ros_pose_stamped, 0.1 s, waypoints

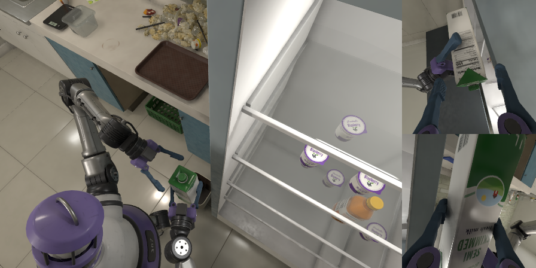R 361 150 196, 27 94 -21, -96 28 0, 80. L 322 174 291, 58 -50 -64, 65 76 0, 100. Camera 402 -75 1010, 5 45 -89, 98 -20 -4
right_pose: {position: {x: 0.3612, y: 0.1500, z: 0.1963}, orientation: {x: -0.468, y: 0.621, z: 0.378, w: 0.502}}
right_gripper: {position: 0.0804}
left_pose: {position: {x: 0.3224, y: 0.1745, z: 0.2907}, orientation: {x: 0.313, y: 0.850, z: -0.146, w: 0.397}}
left_gripper: {position: 0.1000}

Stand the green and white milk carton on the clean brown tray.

right_pose: {position: {x: 0.3591, y: 0.1515, z: 0.1980}, orientation: {x: -0.467, y: 0.622, z: 0.377, w: 0.503}}
right_gripper: {position: 0.0719}
left_pose: {position: {x: 0.3451, y: 0.1557, z: 0.2653}, orientation: {x: 0.312, y: 0.850, z: -0.145, w: 0.398}}
